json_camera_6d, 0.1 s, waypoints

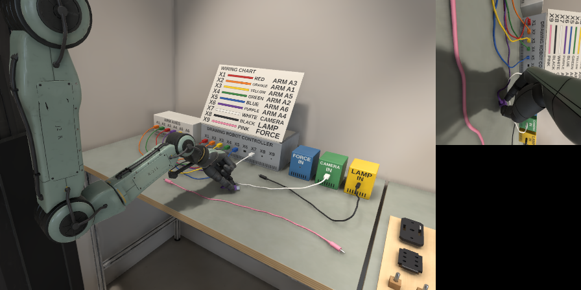R 46 137 960, 67 73 15, 14 -32 93, 4, tips 19 39 148, 21 73 150, 8 53 90, -13 48 80. Base. Camera 493, 4 -93 -36
{"arm": {"position": [0.046, 0.137, 0.960], "rotation": [-0.729, 0.604, 0.322, 0.144, -0.325, 0.935], "gripper": 0.004, "thumb": [0.019, 0.039, 0.148], "index": [0.021, 0.073, 0.150], "middle": [0.008, 0.053, 0.090], "ring": [-0.013, 0.048, 0.080]}, "base": [0.000, 0.000, 0.000]}

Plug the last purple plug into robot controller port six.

{"arm": {"position": [0.046, 0.136, 0.963], "rotation": [-0.733, 0.610, 0.300, 0.142, -0.293, 0.945], "gripper": 0.004, "thumb": [0.020, 0.039, 0.148], "index": [0.021, 0.072, 0.150], "middle": [0.008, 0.053, 0.090], "ring": [-0.013, 0.048, 0.080]}, "base": [0.000, 0.000, 0.000]}
